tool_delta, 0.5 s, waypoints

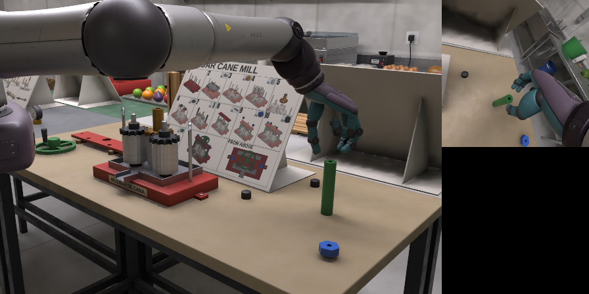R 215 250 870, 0 100 0, 98 0 19, 39, tips 15 20 124, 24 73 125, 6 74 125, -10 40 66, -22 39 60. Base. Camera 391, 0 28 96, 100 -1 0

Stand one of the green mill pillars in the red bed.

R500498544500500500501t500500500i500500500r500500500l500500500 B500499500
